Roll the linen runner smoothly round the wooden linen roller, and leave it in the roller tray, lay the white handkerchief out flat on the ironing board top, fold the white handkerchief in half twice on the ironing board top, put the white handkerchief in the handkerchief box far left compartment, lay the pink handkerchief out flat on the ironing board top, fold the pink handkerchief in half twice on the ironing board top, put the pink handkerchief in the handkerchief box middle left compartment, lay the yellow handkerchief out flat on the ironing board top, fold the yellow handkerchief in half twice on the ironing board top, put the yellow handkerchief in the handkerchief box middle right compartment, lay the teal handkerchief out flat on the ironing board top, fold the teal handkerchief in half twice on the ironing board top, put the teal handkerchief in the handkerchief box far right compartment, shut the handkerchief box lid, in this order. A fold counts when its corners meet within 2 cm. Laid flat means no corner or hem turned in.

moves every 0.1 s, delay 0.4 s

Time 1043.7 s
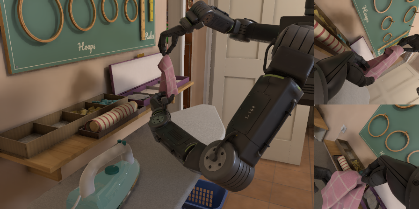C517 R505529512475597499403475497000t512533604i519542605m503541605r489538602l476540592e593511564 L508566497559476577579500439027t513480604i518441605m503441605r489440602l477439592e538577385

hold
hold
L501501501t500499500i500502500m500501500r500502500l500501500
Lt500495500i500506500m500504500r500505500l500504500
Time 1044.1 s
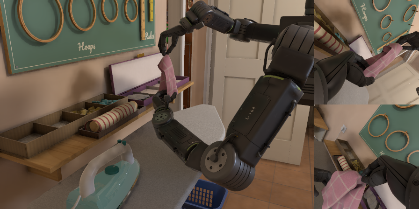C517 R505530512475597499403475497000t512533604i519542605m503541605r489538602l476540592e593511564 L510565498559476577579500439027t513480604i518441605m503441605r489440602l477439592e538577386

L501502502m500504500r500505500l500505500e504504505
Lt500495500i500506500m500504500r500505500l500505500e505505505
L502502501t500496500i500506500m500504500r500505500l500505500
L502501501t500496500i500506500m500504500r500505500l500505500
Lt500496500i500506500m500504500r500506500l500505500
Lt500496500i500506500m500505500r500506500l500505500
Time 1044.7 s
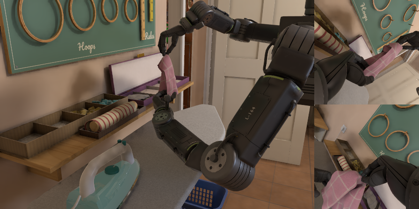C517 R505529512475597499403475497000t512533604i519542605m503541605r489538602l476540592e593511564 L510565499559476577579500439019t513477605i518446606m503444605r489444602l477442592e539578386

Lt500495500i500506499m500505500r500506500l500505500
Lt500495500i500507499m500505500r500506500l500506500
Lt500495500i500506498m500505500r500506500l500506500
Lt500494500m500505500r500506500l500506500
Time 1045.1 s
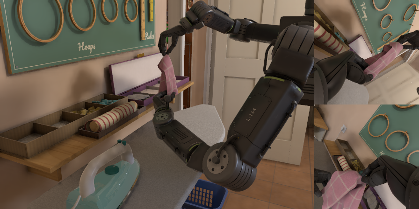C517 R505529512475597499403475497000t512533604i519542605m503541605r489538602l476540592e593511564 L510566499559476577579500439009t513472605i518452606m503449605r489450602l477448592e540579387

Lt500493499m500505500l500505500
Lt500491499m500505500
Lt500494499i499501500m500501500
Lt501485495i499506498m500502498
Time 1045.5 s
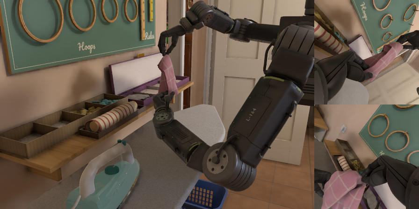C517 R505529512475597499403475497000t512533604i519542605m503541605r489538602l476540592e593511564 L510566499559476577579500439000t513469605i518457606m503455605r489458603l477455592e540579387

Lt502475491i498513495m501507497
Lt503471488i498516493m501509496
hold
hold
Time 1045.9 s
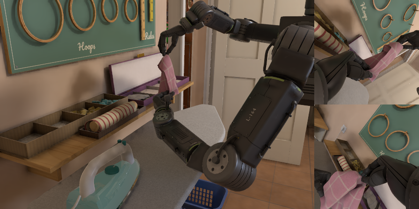C517 R505529512475597499403475497000t512533604i519542605m503541605r489538602l476540592e593511564 L510566499559476577579500439000t512467606i518457606m503458606r489462603l477460592e540579387

hold
Lt503473488
hold
hold
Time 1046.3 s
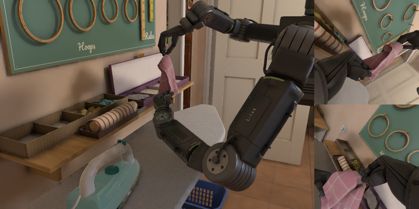C517 R505529512475597499403475497000t512533604i519542605m503541605r489538602l476540592e593511564 L510566499559476577579500439000t512464605i518457606m504458606r489462603l477460592e540579387

hold
hold
L501500499499500501500
R502503501499500499500 L499495496495500504500
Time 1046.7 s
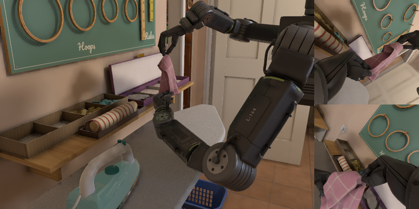C517 R505529512475597499403475497000t512533604i519542605m503541605r489538602l476540592e593511564 L510566499559476577579500439000t512463605i519457606m504458606r489462603l477460592e540579387

R503506503498501498500 L496488493491501508500
R504509505496501498500 L493483489487501510500
R504511506496501498500 L491480487485501512500
R504512506495501498500 L491480486484501513500
R504511506495501498500 L491479486484501513500t503473488
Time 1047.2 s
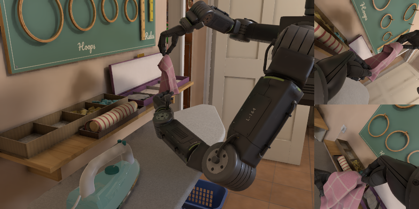C517 R505530512475597499403475497000t512533604i519542605m503541605r489538602l476540592e593511564 L510565499560478577579500439000t512463605i519457606m504458606r489462603l477460592e539578387

R505511506495502498500 L492479486484501513500
R505510506496502498500 L492479485484501513500
R505510507496502498500 L491479485484501513500
R505510507496502498500 L491479484484501513500
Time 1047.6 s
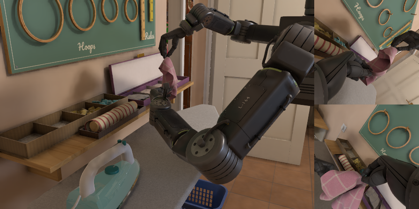C517 R506532514477597495403477499000t512533604i519542605m503541605r489538602l476540592e595513565 L508560496562496578578500438000t512463605i520457606m504459606r489462603l477460592e528566379

R504510507495502498500 L490480485484501513500e484437488
R504510507495501498500 L491480485484501513500e488443491
R504510506495501498500 L491480486484501513500
R503511506496501498500 L492481487484501513500
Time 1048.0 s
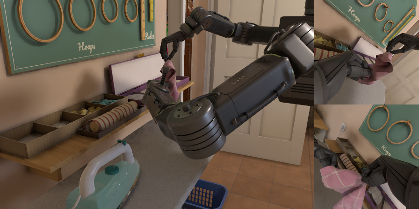C517 R507536516479597491402479502000t512533604i519542605m503541605r489538602l476540592e597515566 L506555492562517577578500437000t513463605i520457606m504459606r489462603l477460592e517546372

R503508504497501498500 L494486490488500510500m500508496
R502505502498501499500
L499497497
R501501500 Li496517492
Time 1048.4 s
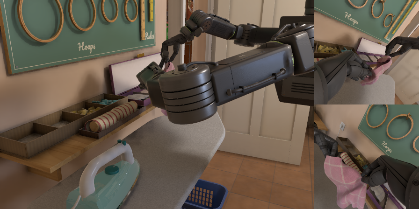C517 R508539518481597486402481504000t512533604i519542605m503541605r489538602l476540592e599518567 L502549487559538571577500436000t513462605i520456606m504459606r489462603l477460592e513529369

hold
hold
hold
hold
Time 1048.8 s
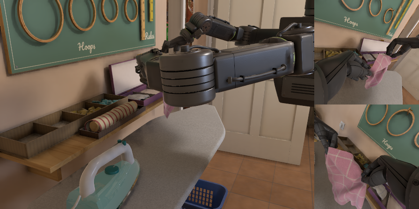C517 R509540519482597483402483506000t512533604i519542605m503541605r489538602l476540592e600519568 L501546485555550567577500436000t513462605i520456606m502461605r489462603l477460592e513522368

hold
hold
hold
hold
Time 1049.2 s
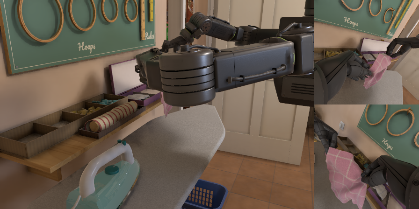C517 R509541519482597483402483506000t512533604i519542605m503541605r489538602l476540592e600519568 L500546485555550567577500436000t512461605i519455606m502461606r489462603l477460592e513522368

hold
hold
hold
hold
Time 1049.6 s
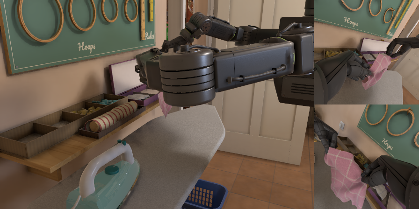C517 R509541519482597483402483506000t512533604i519542605m503541605r489538602l476540592e600519568 L500546485555550567577500436000t513461605i519455606m502461606r489462603l477460592e513522368

hold
hold
hold
hold
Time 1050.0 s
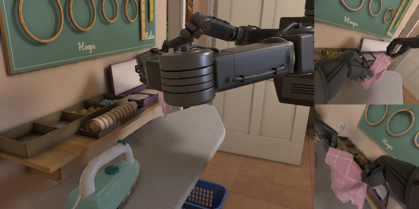C517 R509541519482597483402483506000t512533604i519542605m503541605r489538602l476540592e600519568 L500546485555550567577500436000t512461605i519455606m502461606r489462603l477460592e513522368

hold
hold
hold
hold
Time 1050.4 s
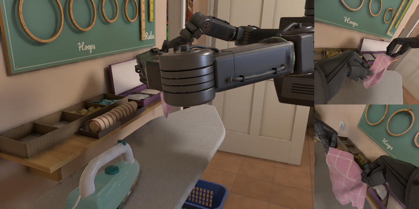C517 R509541519482597483402483506000t512533604i519542605m503541605r489538602l476540592e600519568 L500546485555550567577500436000t513461605i519455606m502460606r489462603l477460592e513522368

hold
hold
hold
hold
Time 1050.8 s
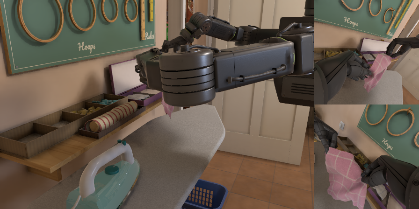C517 R509541519482597483402483506000t512533604i519542605m503541605r489538602l476540592e600519568 L500546485555550567577500436000t513461605i519455606m502461606r489462603l477460592e513522368

hold
hold
hold
hold
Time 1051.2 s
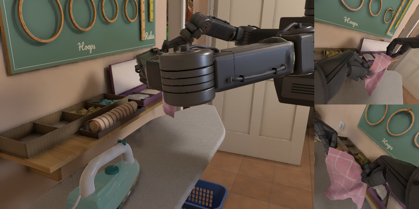C517 R509541519482597483402483506000t512533604i519542605m503541605r489538602l476540592e600519568 L500546485555550567577500436000t513461605i519455606m502461606r489462603l477460592e513522368

hold
hold
hold
hold
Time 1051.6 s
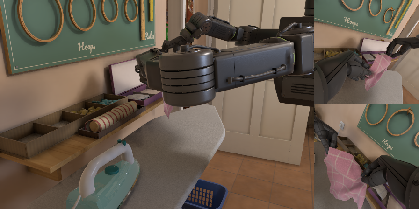C517 R509541519482597483402483506000t512533604i519542605m503541605r489538602l476540592e600519568 L500546485555550567577500436000t513461605i519455606m502461605r489462603l477460592e513522368

hold
hold
hold
hold
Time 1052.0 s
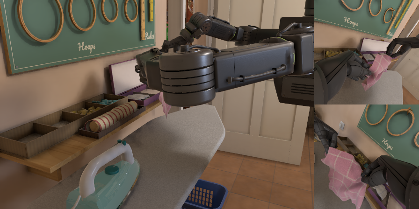C517 R509541519482597483402483506000t512533604i519542605m503541605r489538602l476540592e600519568 L500546485555550567577500436000t513461605i519455606m502461605r489462603l477460592e513522368

hold
hold
hold
hold
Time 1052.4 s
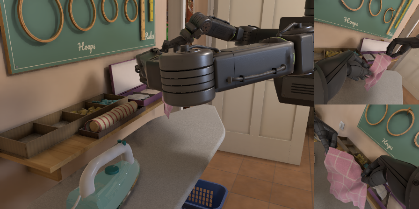C517 R509541519482597483402483506000t512533604i519542605m503541605r489538602l476540592e600519568 L500546485555550567577500436000t513461605i519455606m502462605r489462603l477460592e513522368

hold
hold
hold
hold
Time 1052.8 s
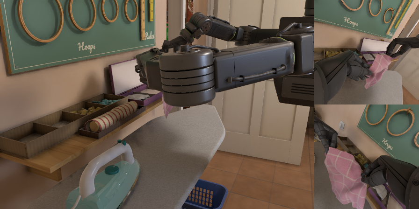C517 R509541519482597483402483506000t512533604i519542605m503541605r489538602l476540592e600519568 L500546485555550567577500436000t513461605i519455606m502462605r489462603l477460592e513522368

hold
hold
hold
hold
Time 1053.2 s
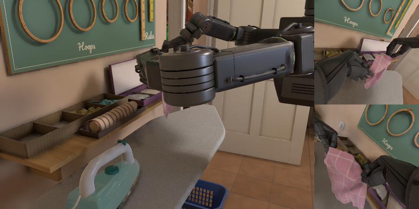C517 R509541519482597483402483506000t512533604i519542605m503541605r489538602l476540592e600519568 L500546485555550567577500436000t513461605i519455606m502462605r489462603l477460592e513522368

R502501500498500500500t502514495i498492497m501497498r500501500l500501500 L499493500497500503500
R503501500497501500500t501508498i498497499m501500499r500504500l500504500 L498485501494500506500
R504501501495502500500t501497500i499507500m500508500r500512501l500511500 L497479503492500508500
R504502501495502499500t501498500i500504499m500505500r500508500l500507500 L498478504491500509500
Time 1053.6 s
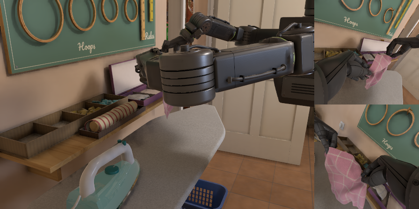C517 R509541519482597483402483506000t512533604i519542605m503541605r489538602l476540592e600519568 L500546485555550567577500436000t513461605i519455606m502462605r489462603l477460592e513522368

R504503501495502499500t501492500i500509499m500510500r500510500l500509500 L498478504490500509500
R504503502495502499500t500496500i500504500m500503500r500503500l501503500 L498478504490500510500
R505504503495502500500t500493500i500507500m500507500r500507500l501507500 L498479504490500510500
R506504504494502500500t500497500i500503500m500502500r500503500l500504500 L498479503490500510500
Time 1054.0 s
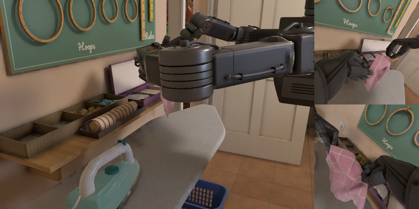C517 R509541519482597481402483507000t512534604i518544606m504544605r489542602l476544592e601519568 L500543485553555564577500436000t513461605i519455606m502462605r489462603l477460592e512520369

R507505505494502500500t500492500i500508500m500508500r500508500l500508500 L498481503490501510500
R508505506494502499500t500497500i500503500m500502500r500503500l500503500 L498482503490501510500
R509505506495502499500t500493500i500507500m500507500r500507500l500507500 L498483503490501510500
R509505506494502499500t500494500i500506500m500506500r500506500l500507500 L498483503490500509500
